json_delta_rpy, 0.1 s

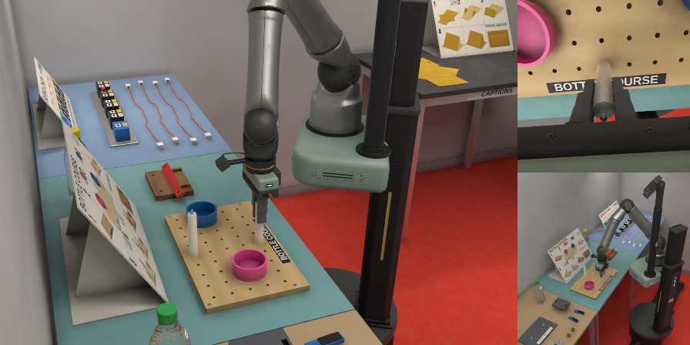R 184 409 811, 0 0 -100, 50 -86 0, 19. Base. Camera -13 1596 1546, 15 -88 -46, -98 -17 1

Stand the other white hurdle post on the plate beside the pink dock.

{"arm": {"grip": 0.00}}
